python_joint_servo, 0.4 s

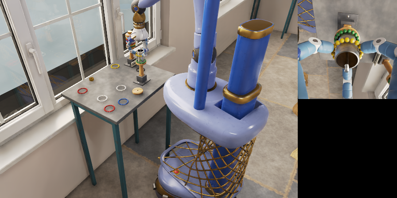R joints 33 10 58 120 -10 55 42, 391 126 981, 0 0 -100, 98 -18 0, 49, tips 0 -33 135, 28 16 135, -28 16 135. Torso joints 499. Base. Camera -609 891 1609, 62 -51 -60, -64 -76 -2
arm.servo_j([0.571, 0.175, 1.016, 2.091, -0.180, 0.965, 0.727])
arm.gripper.move(0.049)
arm.move_thumb(0.000, -0.033, 0.135)
arm.move_index(0.028, 0.016, 0.135)
arm.move_middle(-0.028, 0.016, 0.135)
torso.move(0.499)
base.move(0.000, 0.000, 0.000)

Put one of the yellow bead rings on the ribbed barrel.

arm.servo_j([0.529, 0.225, 0.986, 2.126, -0.239, 0.903, 0.779])
arm.gripper.move(0.034)
arm.move_thumb(0.000, -0.030, 0.134)
arm.move_index(0.026, 0.014, 0.134)
arm.move_middle(-0.025, 0.013, 0.134)
